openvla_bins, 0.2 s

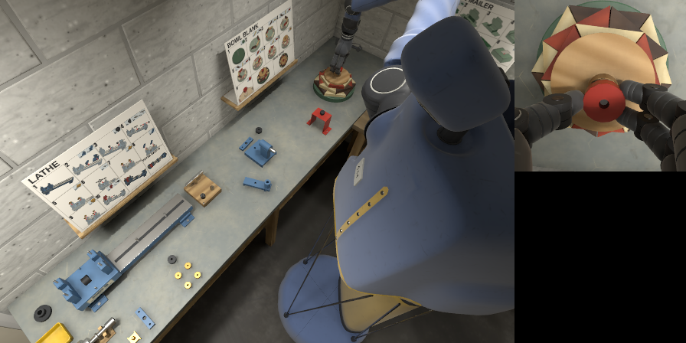R 433 -552 1669, 0 54 84, -57 69 -44, 33, tips 0 -27 176, 15 29 178, -15 28 178. Base. Camera 2106, 0 -54 -84

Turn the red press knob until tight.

129 129 128 128 169 194 30 128 128 128 128 128 128 128 128 128 128 128 128
